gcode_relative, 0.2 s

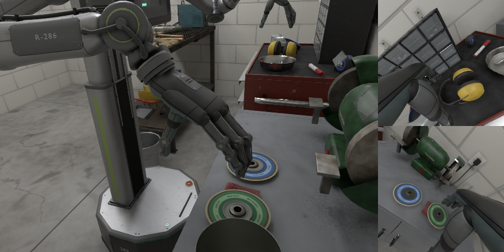R 511 -579 102, 2 -9 -100, 100 -1 2, 114, tips 18 -19 144, 25 128 147, 4 130 146, -15 131 142, -33 128 119. L 567 451 206, 0 0 -100, -100 0 0, 114, tips 18 13 147, 25 -124 148, 5 -124 149, -15 -125 145, -33 -123 122. Camera 634 -951 369, -32 83 -46, 94 34 -5

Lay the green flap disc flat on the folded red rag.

T1 G91 G1 X-26.5 Y7.4 Z7.8
T2 G91 G1 X0.1 Y-0.1 Z0.0
